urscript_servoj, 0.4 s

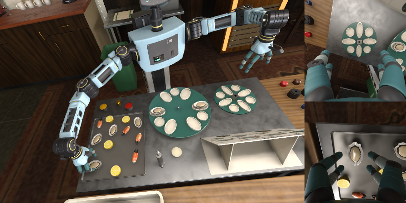R joints 67 69 -65 49 -98 87 -5, 460 -620 69, 0 0 -100, -96 29 0, 57, tips 19 -37 131, 19 37 131, -19 36 131, -19 -36 131. L joints 110 68 -88 98 -80 109 -59, 451 354 273, 0 0 -100, 0 -100 0, 112, tips 19 66 131, 19 -66 131, -19 -66 131, -19 66 131. Torso joints 659. Base. Camera 864 -310 824, -63 14 -77, 39 91 -15
servoj([1.1671, 1.2107, -1.1429, 0.8633, -1.7061, 1.5154, -0.0787]) # right
rq_move(124) # right
set_thumb([0.019, -0.037, 0.131]) # right
set_index([0.019, 0.037, 0.131]) # right
set_middle([-0.019, 0.036, 0.131]) # right
set_ring([-0.019, -0.036, 0.131]) # right
servoj([1.9170, 1.1919, -1.5422, 1.7095, -1.3896, 1.8980, -1.0215]) # left
rq_move(0) # left
set_thumb([0.019, 0.066, 0.131]) # left
set_index([0.019, -0.066, 0.131]) # left
set_middle([-0.019, -0.066, 0.131]) # left
set_ring([-0.019, 0.066, 0.131]) # left
set_torso([0.659])
set_base([0.000, 0.000, 0.0000])

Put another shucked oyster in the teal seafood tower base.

servoj([1.1028, 1.1765, -1.1524, 0.8126, -1.6844, 1.4383, -0.1183]) # right
set_thumb([0.019, -0.036, 0.131]) # right
set_ring([-0.019, -0.037, 0.131]) # right
set_base([0.000, 0.000, -0.0001])
